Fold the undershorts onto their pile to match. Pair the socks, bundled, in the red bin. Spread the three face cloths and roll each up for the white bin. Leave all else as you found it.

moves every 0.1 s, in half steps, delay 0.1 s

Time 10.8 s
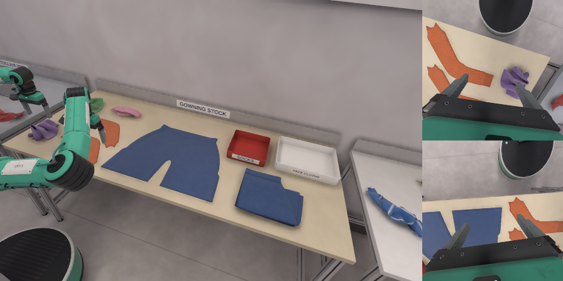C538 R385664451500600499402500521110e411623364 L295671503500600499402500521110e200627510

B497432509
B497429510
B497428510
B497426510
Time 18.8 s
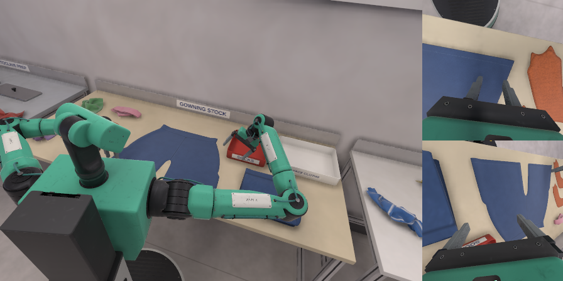C538 R546683464444583503421445527110e587670377 L388714473500600500405500532046e298654448

R452550572491500531500e469582584
R438548575490498528500e460576592
R424546578490496528500e451570597
R411542580488492526500e443558601
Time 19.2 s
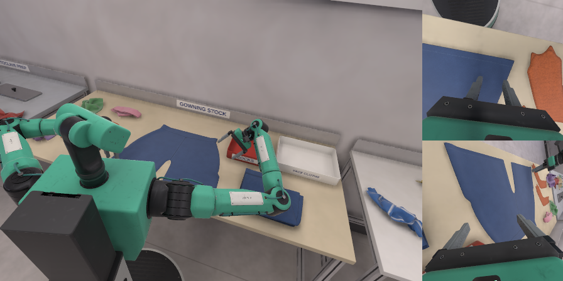C538 R537693478428570498433432531110e582683391 L388714473500600500405500531046e298654447

R398538579487490523500e435548606
R386530577487488519500e427536610
R375522573488486515500e419526609
R364516567487486512500e413516608 L499498497
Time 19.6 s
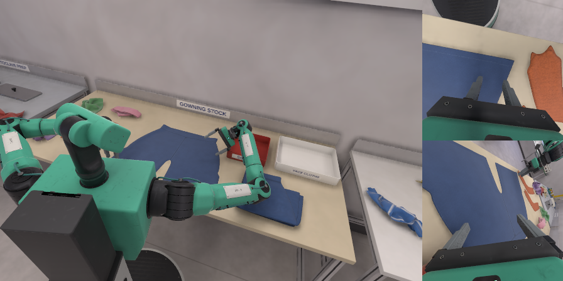C538 R513703498418554484444424534110e564694419 L388714473500600500405500531046e298654448

R358510560488484508500e408504605
R355502553490482505500e403494601
R354494544491482501500e399484595
R354490538492482497500e395474587
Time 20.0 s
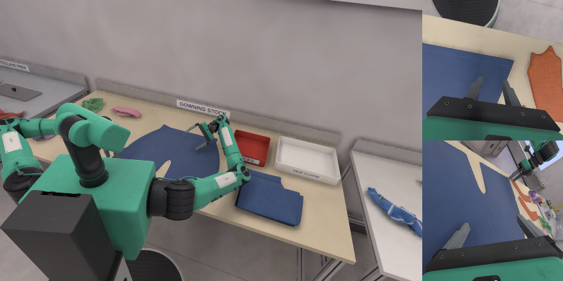C538 R486705509417548470444424534110e549695435 L388714473500600500405500531046e298654448

R355486527493484495500e395466581
R360484521495484492500e394458572
R367488519497486484500e393448565
R390510532501496468500e394440557
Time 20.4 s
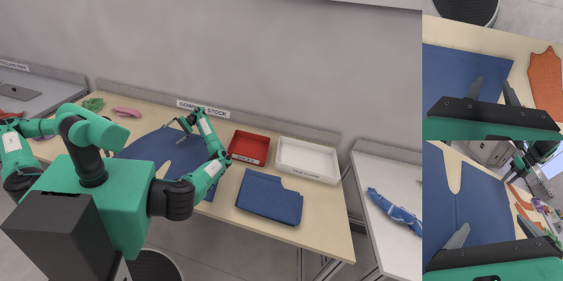C538 R455703516424548456437428530110e527688452 L387714473500600500405500531046e298654448

R414530547508504456500e395432548
R437532554514510450500e402428540
R456522554519510449500e406428529
R475512555523510451500e412430519
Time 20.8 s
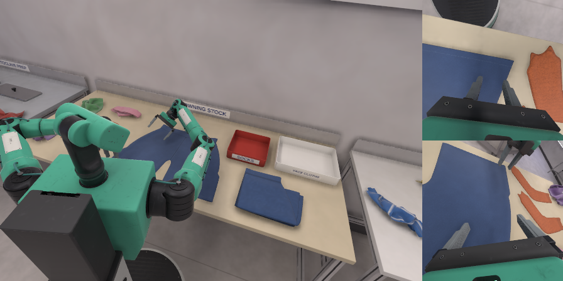C538 R436707526441569458419448528110e506674463 L387715473500600500405500531046e298654448

R494504555524510451500
R510494555526510454500
R519482552527510457500
R523474547525510462500
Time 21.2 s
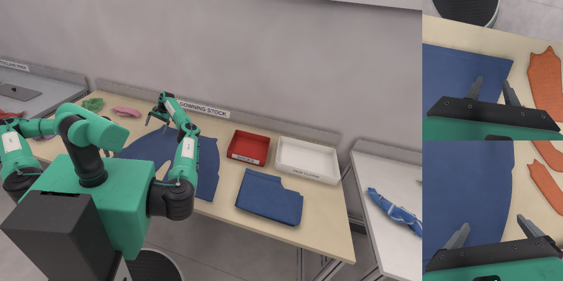C538 R433708538468591475407475527110e488660466 L387714473500600500405500531046e298654448

R523468541523508466500
R522466534521506472500
R520466527519504477500
R518472520514504484500
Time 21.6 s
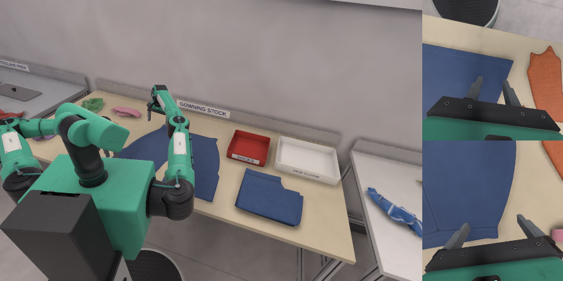C538 R436702548491599492405494530110e477651466 L387714473500600500405500531046e298654448

R514480509510504489500
R509486503
hold
hold
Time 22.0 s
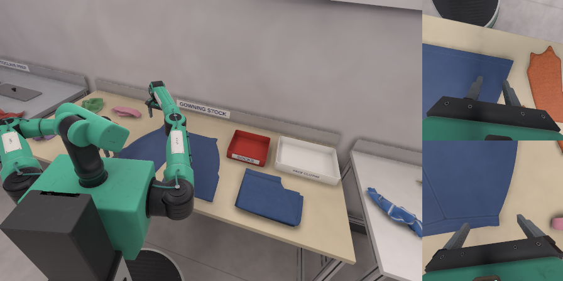C538 R439697552500600500405500532110e475648465 L387714473500600500405500531046e298654448

hold
hold
hold
R503502492500500500484
R503524491 L501500498
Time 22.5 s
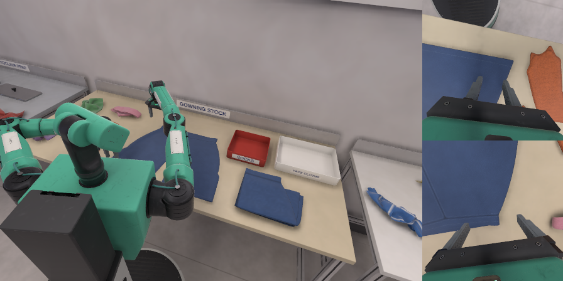C538 R439697552500600500405500532110e474648465 L387714473500600500405500531046e298654448

R503546491501500498476 L499502497
R505554491 L499504497
R501550492502500501484 L499504497
R503544492 L499504497
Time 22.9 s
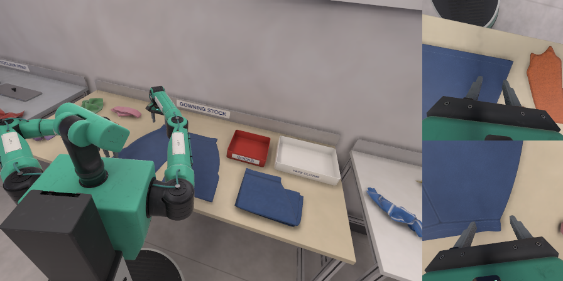C538 R439707551501600500405501532067e477652466 L387715473500600500405500531046e298654447

R505538493500500500484 L501506498
R503534492500500500500 L501508498
R502530494 L500508500
R504524495 L501508498
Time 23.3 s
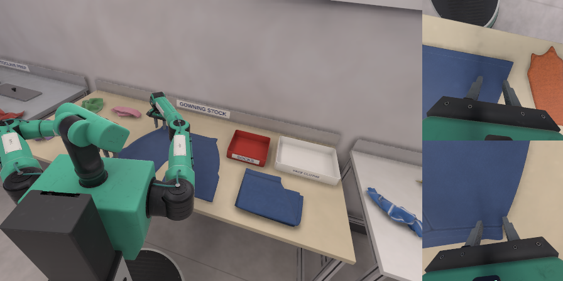C538 R439716550501600500405501532045e479657466 L386717473500600500405500532046e297655447

R502520494 L501508498
R501516496 L501512498
R501512496 L501512498
L503508499
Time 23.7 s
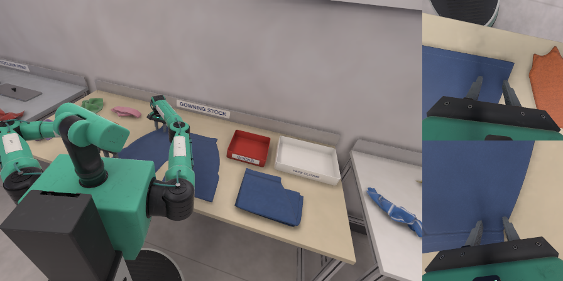C538 R439720550501600500405500532045e479660466 L386720473500600500405500532046e297657447

R502500494
hold
hold
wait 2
R505496493 L503498497
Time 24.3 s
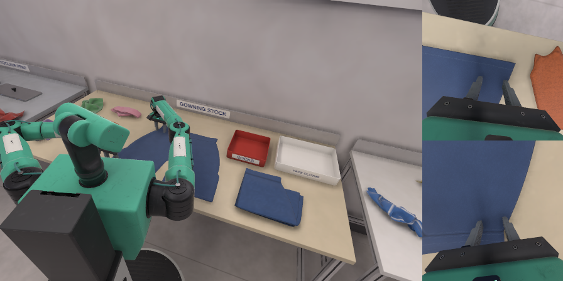C538 R439721550500600500405500532045e479660466 L386721473500600500405500532046e298657447

R505496491
hold
L503498499
hold
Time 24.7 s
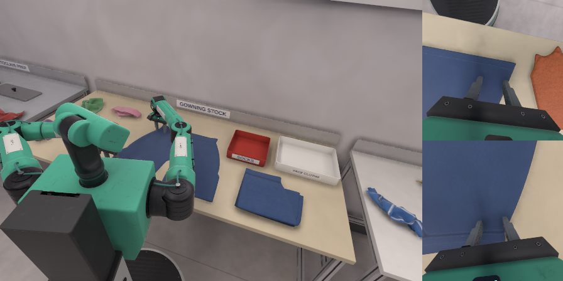C538 R440721550500600500405500532045e481660466 L387721473500600500405500532046e298657447

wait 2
R502502494 L503502499
R502504494 L503504499
R503504497 L501504498
L501502496
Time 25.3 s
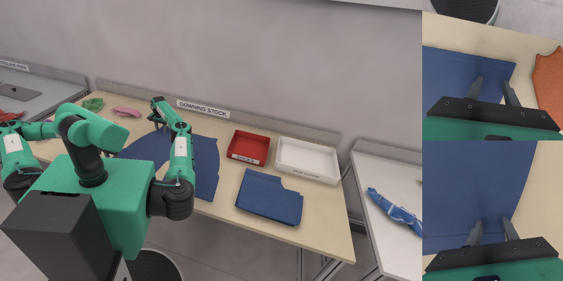C538 R440721550500600500405500532045e481660466 L387721473500600500405500532046e298658447

hold
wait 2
R502502494 L503500499
R502504494 L503502499
L501502498
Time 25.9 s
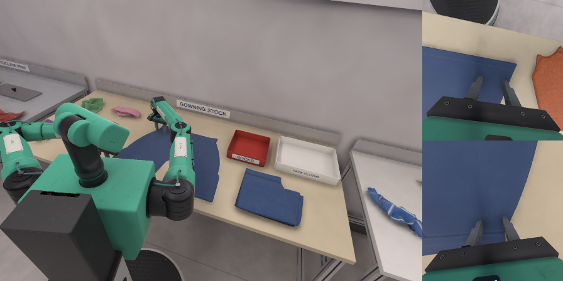C538 R440722550500600500405500532045e481661466 L387722473500600500405500532046e298658447

hold
hold
hold
L503502499
L503504499
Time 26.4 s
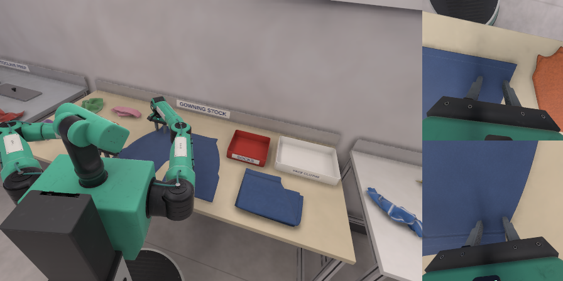C538 R440722550501600500405500532045e481661466 L387722473500600500405500532046e298658447

hold
hold
L501504498
L501506498
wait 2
R504504495500500500494 L503506499500500500494
R506502496500500500490 L505506498500500500490
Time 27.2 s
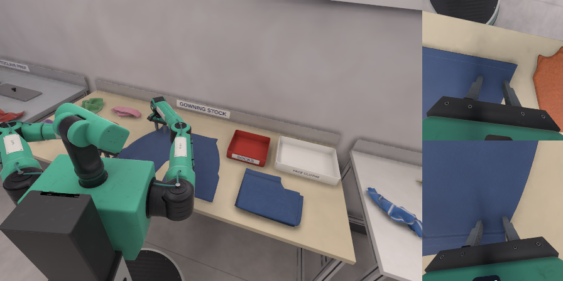C538 R440722550501600500405500532045e481661466 L387723473500600500405500532046e298658447

R508502495 L508506496
R508504495500500500493e502496501 L508506496499502502492
L508506496
R508502496500500500494 L506506496500500500495
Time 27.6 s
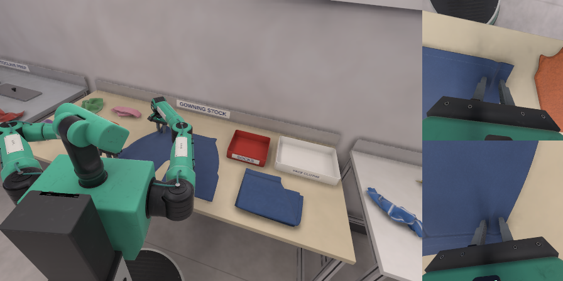C538 R441722549501600500405500532028e483660466 L388723473500600500405500532028e299658448

R508502495 L506506496
R508502495500500500494 L506506496500500500494
R508502496 L507506494
R508502496500500500494 L507506494500500500493
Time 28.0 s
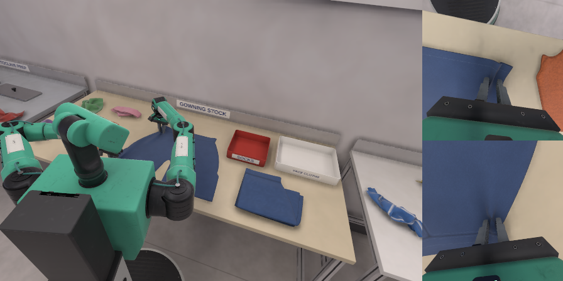C538 R441722549501600500405500532017e485659466 L389723472500600500405500532018e299658449

R510502495 L506504496
R510502495500500500496 L506504496499500502496
R508502496 L508504496
R508504496500500500495 L506504496
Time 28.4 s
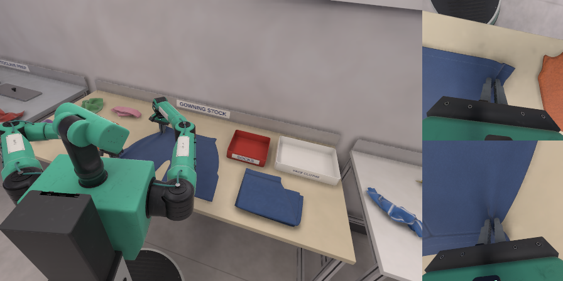C538 R443722548500600500405500532009e487659466 L390723472500600501405500532007e300659449

R508502496500500500495 L506504496
R510504497 L507504494
L506504496
hold
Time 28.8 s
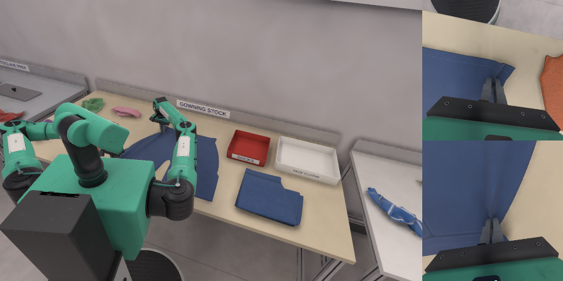C538 R443722548500600500405500532004e488659466 L391723472500600501405499532007e301659450

R505504498500500500490
hold
hold
hold
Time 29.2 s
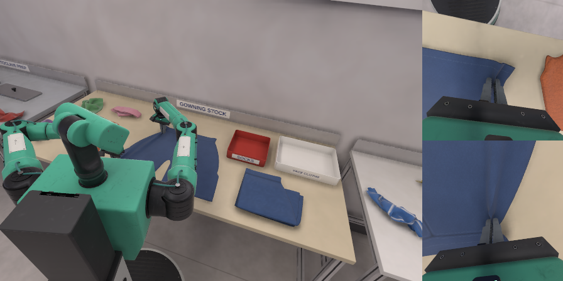C538 R444722548500600500405500532004e488659466 L391723472500600501405499532007e301659450

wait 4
R508492496 L506486496
R509482493 L510468495
R509474493 L515456495
R509472493 L516454491
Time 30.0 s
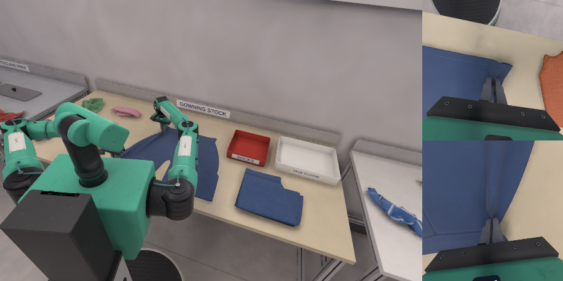C538 R445720548500600500405500532004e490658466 L392719472500600500405500532007e302657451

R509474493 L518454492
R509476493 L520456492
R509478493 L522454491e517474513
R511478493 L525454490e520472514
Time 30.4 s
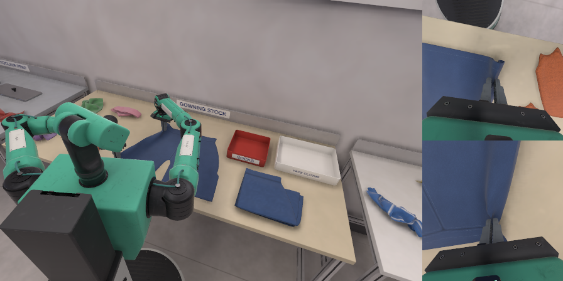C538 R446715547500600500405500532004e493656466 L396709470500600500405500532007e305653453

R511478493 L528454489
R509480493 L529454490
R509482493 L532454488
R511482493 L535454487
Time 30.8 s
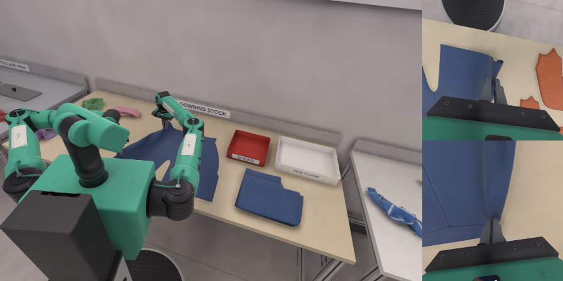C538 R448711546500600500405500532004e496654466 L402700469500600500405499532007e309647456

R513480494 L537456486
R513480494 L538458484
R514482492 L540460483
R514482492 L545462483
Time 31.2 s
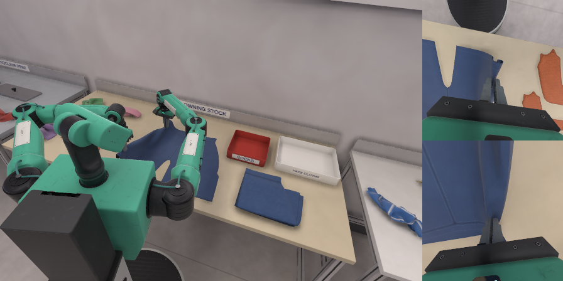C538 R450707545500600500405500532004e499652466 L409691466499600500405499532007e316642459

R515482493 L551464483
R518482492 L554466480e551474519
R520484492 L557466478e553474518
R518484492 L554468480e552478515
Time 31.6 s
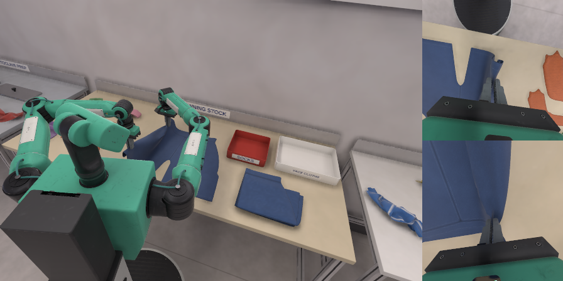C538 R454704544500600500405500532004e503650465 L420683462499600500405499532007e327637464

R511488493 L535482485e533490510
L511492493499500497500e512498502
L499498497
hold
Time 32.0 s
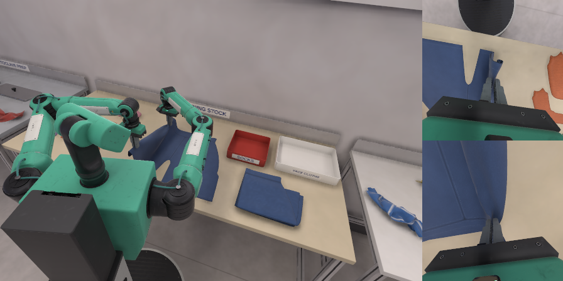C538 R455702543500600500405500532004e506649465 L426680460500600500405500532007e334633465

hold
hold
R501498498
R498498499
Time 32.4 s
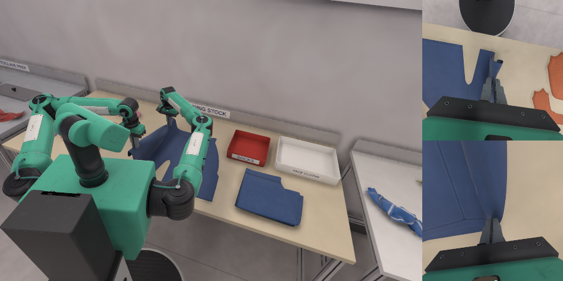C538 R455702543500600500405500532004e506649465 L426680460500600500405500532007e334633465

hold
hold
R501498498503500499500
hold
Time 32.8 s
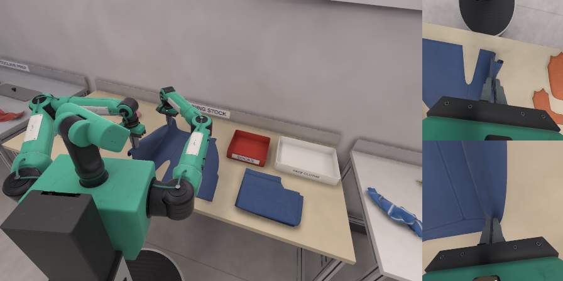C538 R455702544500600500405500532004e505649465 L426680460500600500405501532007e334633465

hold
hold
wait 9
B499496500
B496486500
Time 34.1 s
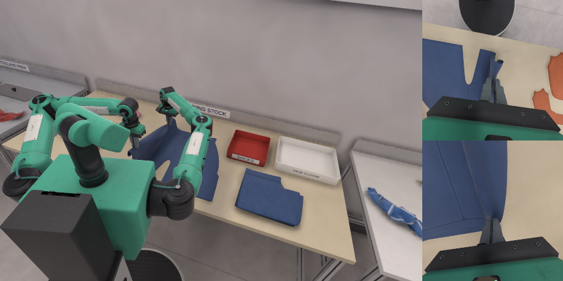C538 R455702544501600500405500532004e506649465 L426680460500600500405501532007e334633465

B492473501
L508498495501500503500 B488460501
B485450501
L506498496 B484443501
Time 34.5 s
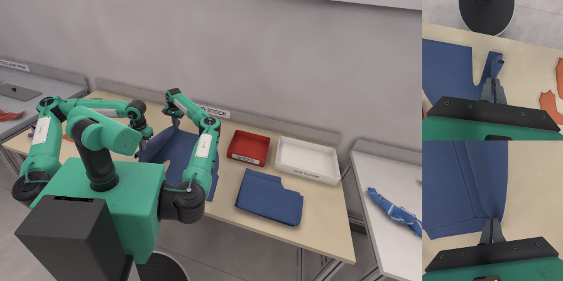C538 R467702539501600500405501532004e516649461 L439680456500600500405500532007e345633462

B483441501
B483443501
R499500497500500500500 B485447500
B487455500
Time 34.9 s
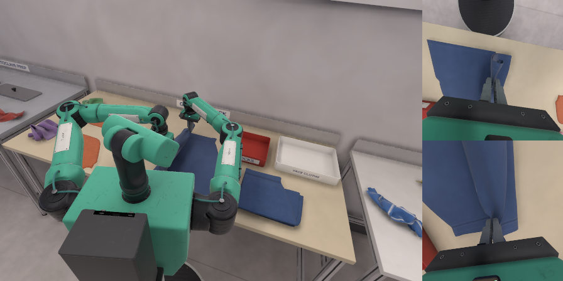C538 R494702530500600501405500531004e545649451 L466680446500600500405500531007e373633451

B490465500
B494479500
hold
hold
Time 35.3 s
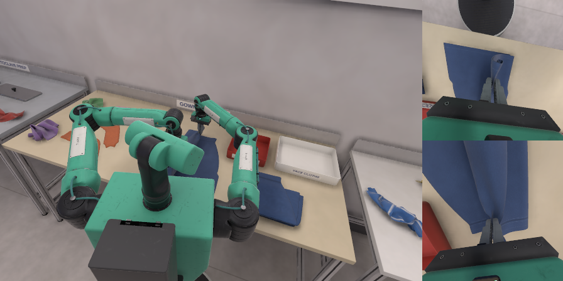C538 R505702527500600500405500531004e554649448 L476680443499600500405499531007e383633448

hold
hold
hold
hold
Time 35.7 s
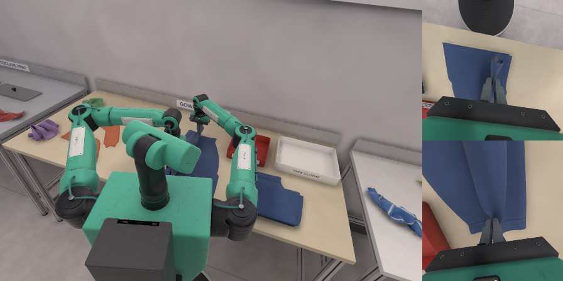C538 R504703527501600500405500531004e555649448 L475680444500600500405500531007e383633448

hold
hold
hold
hold
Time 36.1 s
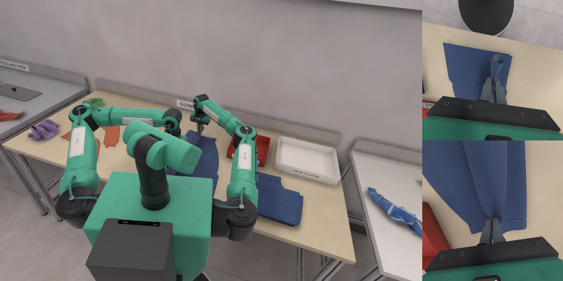C538 R504703527500600500405500531004e555649448 L475680443500600500405500531007e383633448

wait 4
R506502496 L518508492
R511504493 L537516486
R515508493 L547522483
R515508493 L547522483
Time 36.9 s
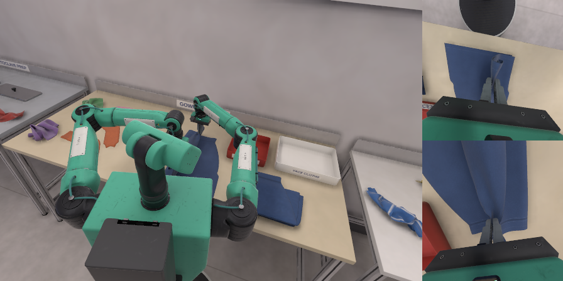C538 R505703526501600500405500531004e556649448 L479682442500600500405500531007e387634449

R511508493 L542524484
R511508493 L540526485
R511510493 L537530486
R511510493 L537530486
